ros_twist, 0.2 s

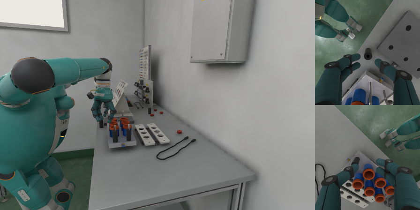R 389 -209 156, -2 1 -100, -81 59 2, 40, tips 0 -29 146, 12 28 147, -12 28 147. L 321 100 84, -3 -2 -100, 75 66 -3, 33, tips 0 26 145, 12 -24 147, -12 -24 147. Base. Camera 506 -965 390, 16 96 -22, 99 -16 2

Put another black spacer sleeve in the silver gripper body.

right_twist: {linear: {x: 0.000, y: 0.000, z: 0.000}, angular: {x: 0.00, y: 0.00, z: 0.00}}
right_gripper: {position: 0.040}
right_thumb: {thumb_x: 0.000, thumb_y: 0.000, thumb_z: 0.000}
right_index: {index_x: 0.000, index_y: 0.000, index_z: 0.000}
right_middle: {middle_x: 0.000, middle_y: 0.000, middle_z: 0.000}
left_twist: {linear: {x: -0.001, y: 0.006, z: -0.089}, angular: {x: 0.00, y: 0.00, z: 0.00}}
left_gripper: {position: 0.033}
left_thumb: {thumb_x: 0.000, thumb_y: 0.000, thumb_z: 0.000}
left_index: {index_x: 0.000, index_y: 0.000, index_z: 0.000}
left_middle: {middle_x: 0.000, middle_y: 0.000, middle_z: 0.000}
cmd_vel: {linear: {x: 0.000, y: 0.000}, angular: {z: 0.00}}
